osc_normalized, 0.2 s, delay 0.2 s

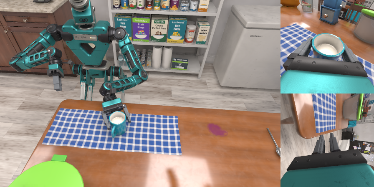R 476 -58 107, 80 26 -54, 52 14 84, 20. L 653 306 69, 86 45 -24, 47 -88 0, 94. Camera 1163 449 761, -72 -6 -69, -9 100 1

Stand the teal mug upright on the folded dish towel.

[0.000, 0.000, 0.000, 0.000, 0.000, 0.000, 0.58, -0.071, -0.038, 0.018, 0.000, 0.000, 0.000, -1.00]
